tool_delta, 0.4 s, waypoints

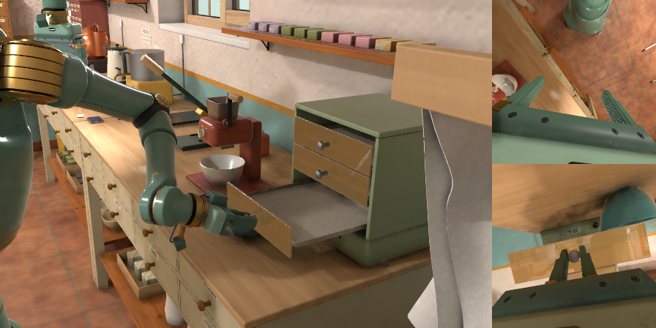R 7 484 978, 80 37 47, -50 -1 87, 21. L -478 219 1307, 0 100 0, -96 0 27, 110. Camera 1449, 0 34 94, 100 -1 0

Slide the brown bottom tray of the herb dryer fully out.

R500500498500500500479 L502502499500500500500
